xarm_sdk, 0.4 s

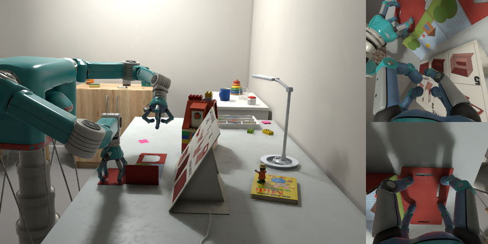R 333 -49 15, 0 0 -100, -72 69 0, 73, tips 0 -43 123, 43 0 123, 0 44 123, -44 0 124. L 489 82 185, 0 -65 -76, -1 76 -65, 6, tips 0 0 123, 19 0 91, 0 -19 91, -19 0 91. Base. Camera 644 -1297 538, -4 97 -23, 100 4 2
right.set_servo_cartesian([332.6, -49.0, 15.5, 179.9, 0.2, -133.7])
right.set_gripper_position(494)
right.move_thumb(0.0, -43.1, 122.9)
right.move_index(43.0, 0.0, 123.2)
right.move_middle(0.0, 43.6, 123.4)
right.move_ring(-43.8, 0.0, 123.5)
left.set_servo_cartesian([489.1, 81.8, 184.5, -139.6, -0.1, -179.5])
left.set_gripper_position(40)
left.move_thumb(0.0, 0.3, 123.0)
left.move_index(19.3, 0.0, 91.3)
left.move_middle(0.0, -19.0, 91.2)
left.move_ring(-19.4, 0.0, 91.0)
base.move(0.0, 0.0, 0.0)

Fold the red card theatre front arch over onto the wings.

right.set_servo_cartesian([332.0, -51.3, 6.7, 180.1, 0.2, -133.9])
right.set_gripper_position(486)
right.move_thumb(0.0, -42.9, 122.9)
right.move_index(48.8, 0.0, 123.9)
right.move_middle(0.0, 43.1, 123.9)
right.move_ring(-43.7, 0.0, 124.6)
left.set_servo_cartesian([474.3, 143.1, 162.5, -140.7, 0.0, -179.6])
left.set_gripper_position(44)
left.move_thumb(0.0, 0.3, 123.8)
left.move_index(19.4, 0.0, 91.2)
left.move_middle(0.0, -19.1, 91.1)
left.move_ring(-19.9, 0.0, 90.5)
base.move(-0.2, 0.0, 0.0)
